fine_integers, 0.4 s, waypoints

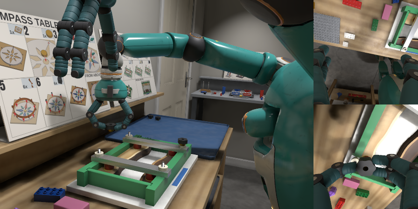R 562 35 1001, -1 0 -100, -95 -32 1, 22, tips 0 -22 129, 12 18 130, -12 17 130. L 470 337 1200, 0 0 -100, 0 -100 0, 126, tips 0 75 145, 12 -74 147, -12 -74 147. Base. Camera 298 702 1218, 19 -96 -19, -98 -20 5
56216,3518,100091,25485,-18289,-167,2222,0,-2179,12891,1152,1763,13015,-1151,1742,13046,46981,33676,120024,31413,39,41,12610,0,7512,14545,1151,-7406,14654,-1152,-7407,14654,0,0,0

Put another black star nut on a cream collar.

57684,7253,96934,25825,-17858,-38,724,0,-1445,12582,1151,1128,12731,-1151,1110,12757,46989,33654,119920,31409,44,11,12610,0,7513,14545,1152,-7407,14654,-1151,-7407,14654,-14,-16,-1
